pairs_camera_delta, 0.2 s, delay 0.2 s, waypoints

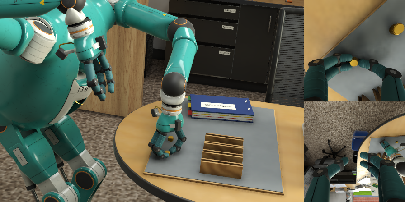R -118 -24 1241, 30 90 32, 18 -38 91, 27, tips 0 -23 146, 12 21 147, -12 21 147. L 47 166 1551, -7 91 40, 80 -19 57, 12, tips 0 17 130, 12 -13 131, -12 -13 131. Base. Camera 1521, 6 -91 -40

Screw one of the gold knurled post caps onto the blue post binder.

R: position x=+0 y=-1 z=-1 thumb thumb_x=+0 thumb_y=-1 thumb_z=+0 index index_x=+0 index_y=+0 index_z=+0 middle middle_x=+0 middle_y=+0 middle_z=+0 | L: position x=+0 y=+0 z=+0 rotation rx=+0.1 ry=-0.1 rz=-0.1 grip=-12 thumb thumb_x=+0 thumb_y=-4 thumb_z=-2 index index_x=+0 index_y=+4 index_z=-2 middle middle_x=+0 middle_y=+5 middle_z=-2 | base forward=-1 left=+0 turn_left=+0.0
